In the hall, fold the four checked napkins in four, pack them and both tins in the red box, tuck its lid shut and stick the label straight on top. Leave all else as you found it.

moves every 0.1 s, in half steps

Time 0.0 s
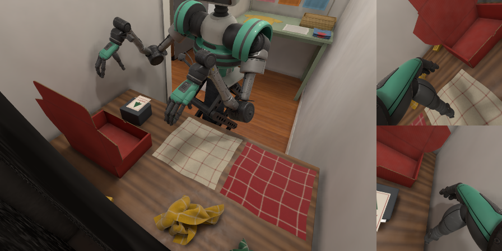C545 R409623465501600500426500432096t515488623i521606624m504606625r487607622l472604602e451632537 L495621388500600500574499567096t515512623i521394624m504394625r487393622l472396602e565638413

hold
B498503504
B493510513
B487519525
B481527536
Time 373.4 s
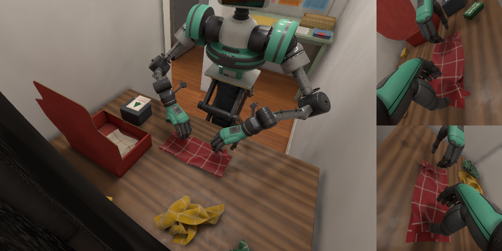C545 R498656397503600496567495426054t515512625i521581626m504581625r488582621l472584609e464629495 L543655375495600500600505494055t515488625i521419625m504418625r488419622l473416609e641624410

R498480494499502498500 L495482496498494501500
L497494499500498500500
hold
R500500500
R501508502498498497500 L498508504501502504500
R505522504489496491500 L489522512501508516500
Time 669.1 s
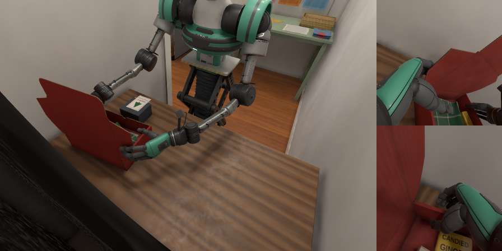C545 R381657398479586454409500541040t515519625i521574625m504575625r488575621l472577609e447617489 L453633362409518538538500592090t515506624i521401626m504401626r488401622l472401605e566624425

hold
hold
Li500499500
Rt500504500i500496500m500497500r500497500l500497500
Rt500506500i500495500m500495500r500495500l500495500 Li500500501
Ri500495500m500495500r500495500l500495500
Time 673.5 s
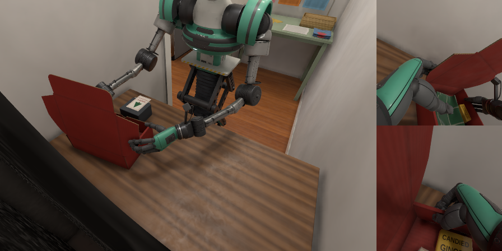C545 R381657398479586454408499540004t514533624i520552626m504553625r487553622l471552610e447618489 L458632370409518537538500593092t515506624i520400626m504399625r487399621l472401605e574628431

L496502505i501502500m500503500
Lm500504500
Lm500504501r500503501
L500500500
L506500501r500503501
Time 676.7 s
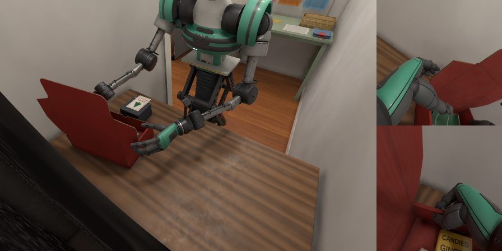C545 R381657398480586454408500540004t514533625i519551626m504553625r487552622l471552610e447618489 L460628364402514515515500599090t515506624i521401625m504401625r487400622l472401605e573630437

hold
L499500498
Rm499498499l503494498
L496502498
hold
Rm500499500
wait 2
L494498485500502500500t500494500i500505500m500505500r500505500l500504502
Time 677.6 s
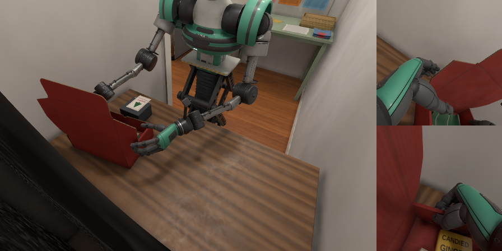C545 R381657398480586454408500540004t514533625i519551626m503553626r487552622l471552610e447618489 L459628363402514515515500599090t515506624i521402625m504401625r487401622l472401605e572630437

L491496470500504500500
L491496465t500495500i500505500m500505500r500505500l500504502
L492498471t500495500i500505500m500505500r500505500l501504502
L493498478t500494500i500505500m500505500r500505500l501504502
L495498482i500505500m500505500r500505500l500504501
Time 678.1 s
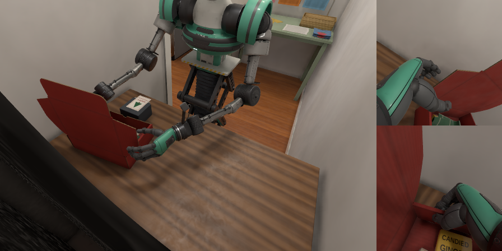C545 R381657398480586454408500540004t514533625i519551626m503553626r487552622l471552610e447618489 L457627356402514516517501599070t515496624i521411625m504410625r487410622l473408608e572626428

L497498488t500495500i500505500m500505500r500505500l500504501
L497500492t500495500i500505500m500505500r500505500l500504500
Lt500495500i500505500m500505500r500505500l499502500
Lt500495500i500505500m500505500r500505500l499499499
Lt500495500i500505500m500505500r500505500l499497498
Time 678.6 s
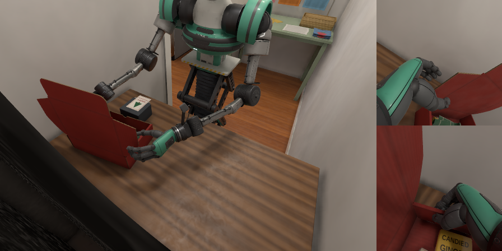C545 R381657398480586454408500540004t514533625i519551626m503553626r487552622l471552610e447618489 L457627355402514516517501599055t515489624i520419625m504418625r488418622l473418611e571625427

Lt500496500i501505500m500505500r500505500l499497498
Lt500496500i501505500m500505500r500505500l499497498
Lt500496500i500505500m499505500r500505500l499492498
Lt500496500i500505500m499505500r500505500
Lt500496500i500505500m500505500r500505500
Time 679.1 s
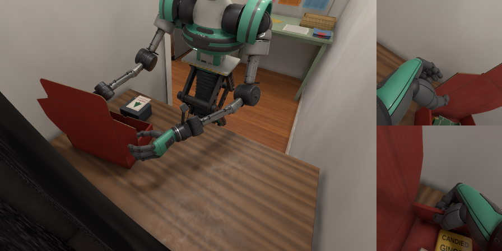C545 R381657398480586454408500540004t514533625i519551626m503553626r487552622l471552610e447618489 L457627355402514516517501599041t515482624i521427625m504426625r488426622l473411609e571625427

Lt500496500i500505500m500505500r500505500
Lt500496500i500505500m500505500r500505500
Lt500496500i500505500m500505500r500505500
Lt500496500i500505500m500505500r500505500
Lt500496500i500505500m500505500r500505500
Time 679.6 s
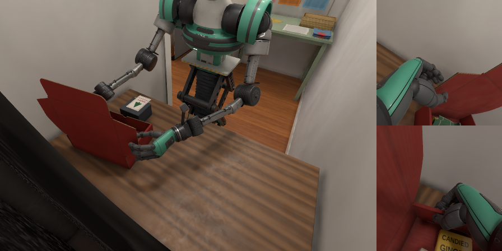C545 R381657398480586454408500540004t514533625i519551626m503553626r487552622l471552610e447618489 L457627355402514516517501599027t515476624i521435626m504434625r488434622l472410609e571625427

L497500499t500496500i500505500m500505500r500505500
Rt504534485r501495498l501494498 Lt500496500i500505500m500505500r500505500e517490479
L497500499t500496500i500506500m500505500r500505500e534476457
Lt500496500i500506500m500505500r500505500e537468451
Lt500496500i500506500m500505500r500505500e528470459
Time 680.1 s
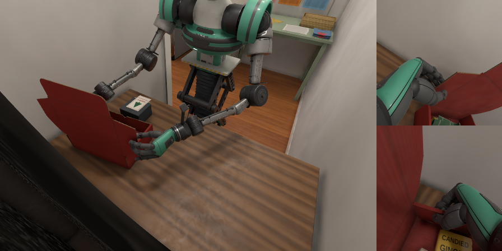C545 R381657398480586454408500540004t514533625i519551626m503553626r487552622l471551610e447618489 L457627355402514516516501599013t515470624i521444626m504442625r488442622l472410609e576621420

Lt500496500i500506500m500505500r500505500e519476468
Lt500496500i500505500m500505500r500506500e515480475
Lt500496500m500505500r500505500
L497500499t500496500i500502499e509486484
Lt500496500e508486483
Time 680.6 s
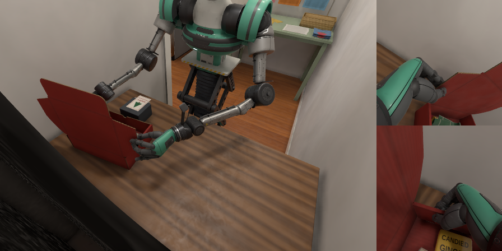C545 R381657398480586454408500540004t514533625i519551626m503553626r487552622l471551610e447618489 L457627355402514516516501599001t515465625i521450626m504449626r488448622l472410609e580617414

Lt500499500i500502500r500502500
Lt501488495i499507497m500503498r500505500e505490489
L497500499500502500500t503476489i498514494m501507496l500501500
L497500499t504467484i498519491m501509495r501506497
Lt504469485r501508496l500502500e504492492
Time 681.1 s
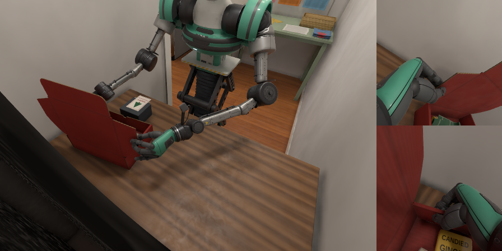C545 R381657398480586454408500540004t514533625i519551626m503553626r487552622l471551610e447618489 L457627355402514517517501599000t515463624i519451625m504450625r487450623l472411609e581614412

Ll500502501
Lr501507497l500503501e505488489
Ll501502500
L498502504502494499500l501500500e505494497
L498502511503482501500e505514514
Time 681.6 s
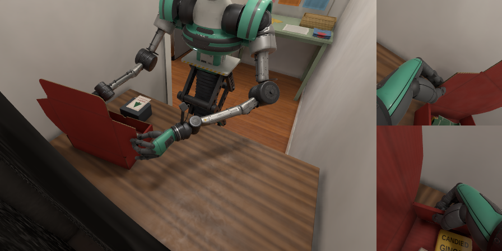C545 R381657398480586454408500540004t514533625i519551626m503553626r487552622l471551610e447618489 L457627355402514513513501599000t515463624i520451625m504450625r486451623l472412610e582613410

L500502517501472502500
L499502523500468500500m501507496r502508496
L497502524502466499500
L497502524503466501500
L494502523501466502500
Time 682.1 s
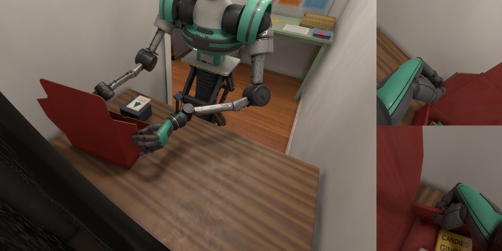C545 R381657398480586454408500540004t514533625i519551626m503553626r487552622l471551610e447618489 L458627360402514484484501599000t515463624i520451625m505450625r486451623l472412610e579622420

Rt503534485m501500500r501496498l503494497 L493502525500466500500e465528544
L490502524502466499500
L489502522503466501500
Rm500498499r501497499 L489504522503466501500
L487504523503466501500r503509495l501500500
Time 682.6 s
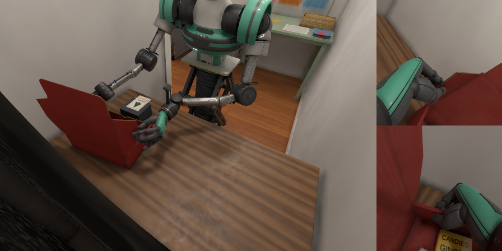C545 R381657398480586454408500540004t514533625i519551626m504553626r487552622l471551610e447618489 L456627364411513456455501589000t515463624i520451625m505450625r486451623l472412610e569628431

L484502523503466501500
L483504521503466501500
L485502517502472499500
L490502510502484499500
hold
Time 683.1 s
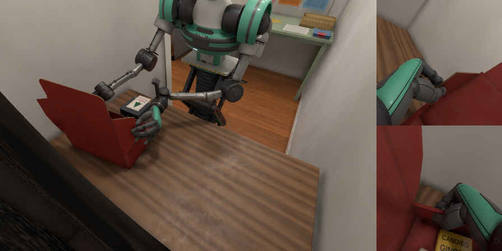C545 R381657398480586453408500540004t514533625i519551626m504553626r488552622l471551610e447618489 L455627368423513437437501577000t515463624i520451625m505450625r487451622l472412609e555628439

hold
L496502501
Lt503477490i499513494m500505498r502507496l501500500
L493502500t501492497i500505498m500502499r501502499l501500500
L488500501t500501500i500499500m500499500r500499500l500499500
L485500506t500501500m500499500r500499500
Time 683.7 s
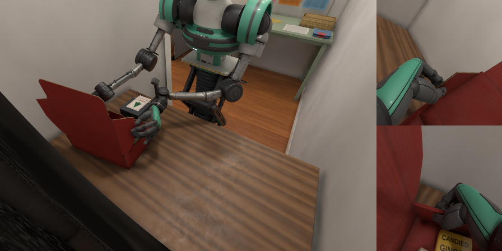C545 R381657398479586454408500540004t514533625i519551626m504553626r488552622l471551610e447618489 L454627368423513437437501577000t516464624i521450625m505450625r487450623l472411609e554628439

L483502514t500501500i499499500m500498500r500498500l500498499
Rm500499500 L481502518t500502500i499498500m500498500r500498500l500497499e491494497
L482502520t500506500i500491501m500492500r500497498l501497499e490492490
L482500517t500511500i500484498m500483501r499480500l500492497e490492490
L483502514t500508501i501484498m499485500r501482498l501494497e490494492
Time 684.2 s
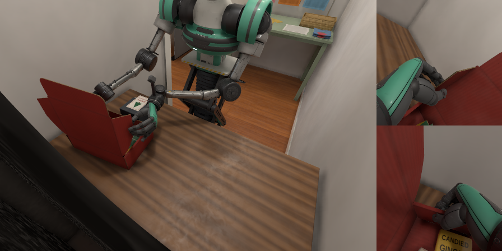C545 R381657398479586454408500540004t514533625i519551626m504553626r488552622l471551610e447618489 L450627372424514437436501577017t515471624i520439626m506439625r487441622l471407608e552626438

L482500512t500503500i501487497m499492499r501486499e490494492
L482500512t500499500m499499499r501497499l501498499e489492491
L482502512i501498500m499502499r500503500l501501501e487492492
L482502510i500504501m499504499l501503501e487490492
L480500509i500506502m499505499r500503501l500502501e484490491
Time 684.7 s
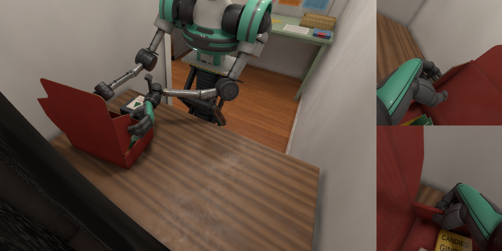C545 R381657398479586454408500540004t514533625i519551626m504553626r488552622l471551610e447618489 L446627375424514437436500577031t516473624i521427624m504429625r487431621l473405607e549624436

L478500507i500506501l500502501e484488491
L480502506i500505501m500505500r500501500l500502501e483488490
L481502504i499505500l500504501e484488491
Li499505500m501504500l500504501
L493500500l500503501
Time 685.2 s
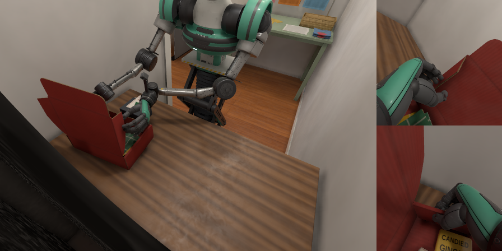C545 R381657398479586454408500540004t514533625i519551626m504553626r488552622l471551610e447618489 L442627377424514437436501577026t516473624i521432626m503433626r488433621l472410608e545622434

Li500504499l500503501
Ll500503500
Lm500501499l500503500
L504500499l500504500
L513500498l500504500e515502487
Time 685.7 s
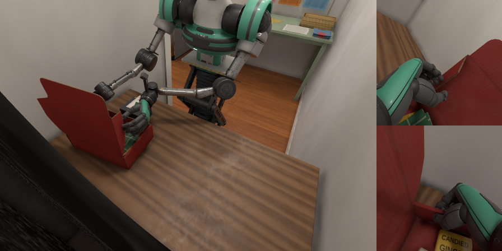C545 R381657398479586454408500540004t514533625i519551626m504553626r488552622l471551610e447618489 L442627377423514437437500577024t516473624i521434626m504435625r488433621l472415609e545622434

L518502495i500502499m500499500l500504500e520502484
L516502491l500505500
L513500491i500501499l500505500
L513500491l500505500
Rr500497499l504493497 Li500501500l500504500
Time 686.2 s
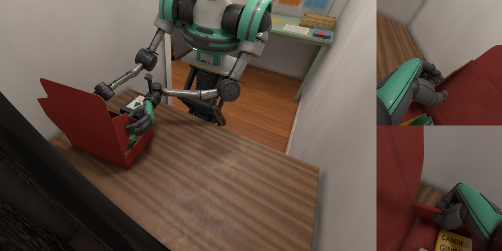C545 R381657398480586453408500540005t514533625i519551626m504553626r488552622l471551610e447618489 L447627375423514437437500577024t516473624i521434625m504434625r488433621l472423609e550623431

Ll500504500
L499500498l500504500
Li500501500m500499500l500504500
Ll500504500
L504500495
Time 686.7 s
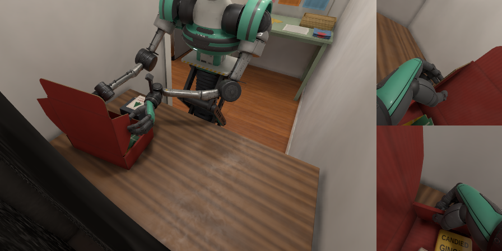C545 R381657398480586453408500540005t514533625i519551626m504553626r487552622l471551610e447618489 L448627375423514437437500577025t516473624i521433625m504433625r488433621l472430609e551623431

L509500489
L513502484
L511500485
L506500491
hold
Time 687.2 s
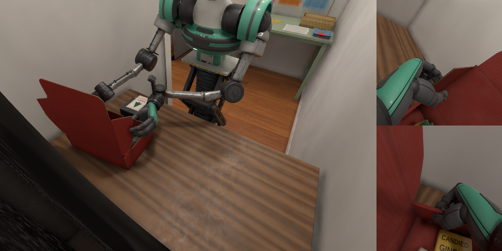C545 R381657398480586453408500540005t514533625i519551626m504553626r487552622l471551610e447618489 L450627372423514437437500577025t516473624i521434625m504433625r488433621l472431609e553623430

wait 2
L486500505500504500500i501500500
L474502511500508500500
L469502514500510500500
L469500514500510500500i500501500
L469500512500512500500
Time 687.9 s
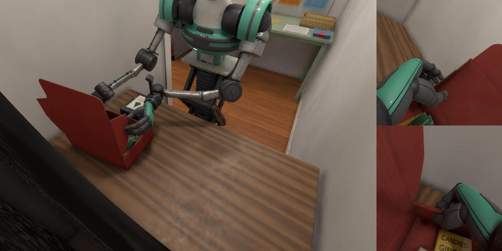C545 R381657398479586453408500540004t514533625i519551626m504553626r487552622l471551610e447618489 L445627375420513442441500581026t516473624i522432626m504433625r488433621l472431609e551623430

L468500507500512500500i499502500
L468502503500512500500
L467502501502512499500
L469502497502510499500i500504499
Rt503533485i499480490m500498498 L471500493500510500500i500504499e488488486
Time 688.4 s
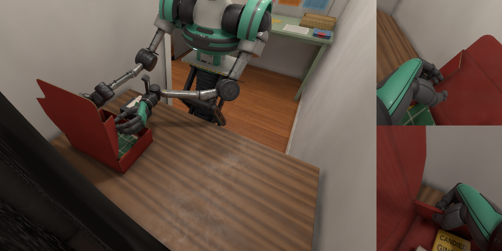C545 R381657398479586453408500540004t515533625i519552626m504553626r487551622l472549609e447618489 L437627376414514450450500587026t516473624i521432626m504433625r488433621l472431609e548621430

L474500491500508500500i500504499
Ri498481491m500498499 L477500487499506498500
Ri497483493m500499500r500498499 L477500487
Ri496485493 L481502486i500499500e482484491
Ri497483492 L489502491502500499500
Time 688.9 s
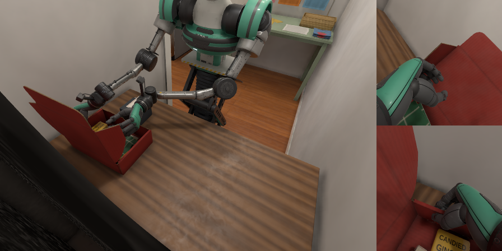C545 R381657398479586453409500540004t516533624i519552626m504553625r487551622l472548609e447618489 L431627374412513454454501589024t516473624i521435625m504433625r488433621l472431609e544617427

Ri500478489 Li500498500
Ri500477489l502497499
Rt501532486i499479490
Ri498481491 L501500502t499504500i500496500m500497500r500496500l500496500
L515496507t499505500i500495500m500495500r500495500l500495500
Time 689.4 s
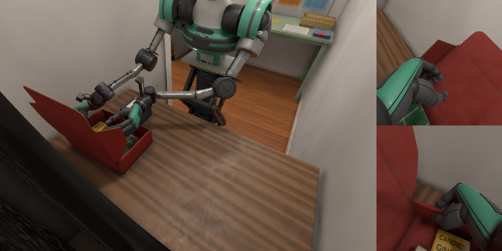C545 R381657398479586454409500540004t516533624i521552626m504553625r487551622l472549609e447618489 L431627373412514454454500589027t515474624i521432625m504432625r488432621l472430609e543617427

L532490515502498499500t500504500
L542488519
L545486515501498497500
L550486495501496497500
L558484472501494497500e548506482
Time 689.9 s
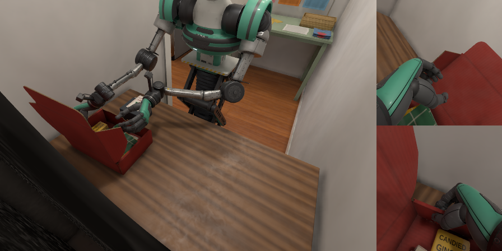C545 R381657398480586454408500540004t516533624i521552626m504553626r487551622l472549609e447618489 L442624376413516453452500588035t515478624i521428625m504428625r488428621l472426609e554622426

L563482461499492498500e550502478
L561484461500492500500e547500480
L541488460
L521492456
Rt499532486i498480491m500498499l501497499 L511494456
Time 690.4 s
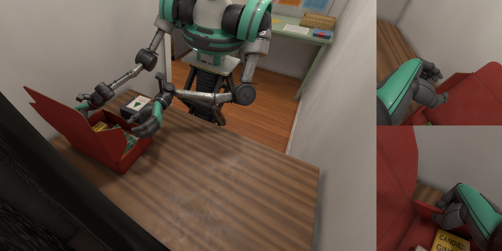C545 R381657398479586454409500540004t516533624i521552626m504553626r487551622l472549609e447618489 L455620366416517449448500585035t515478624i521428625m504428625r488428621l472426609e564621421

L506496459e502498496
L495498467e487502509
L480502478e477500509
L473500482
L473500482
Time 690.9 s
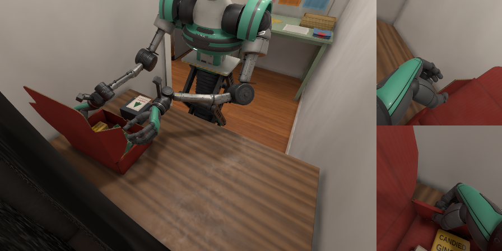C545 R381657398479586454409500540004t516533624i521552626m504553625r487551622l472549609e447618489 L452619358416516449448500585035t515478624i521428625m504428625r488428621l472426609e561621421

L473500482
L474500484502500499500
L485502489
hold
hold
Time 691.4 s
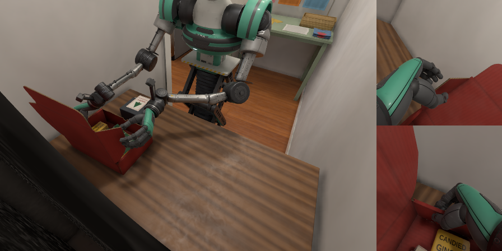C545 R381657398479586454409500540004t516533624i521552626m504553625r487551622l472549609e447618489 L448619355416517449448500585035t515478624i521428625m504428625r488428621l472426609e556619421

hold
Rt498532486l500497499 Lt500495500i500504500m500504500r500505500l501505500
L497500499
Li500504500m500504500r500505500l500505500
Lt500496500i500504500m500504500r500505500l500505500
Li500504500m500504500r500505500l500505500
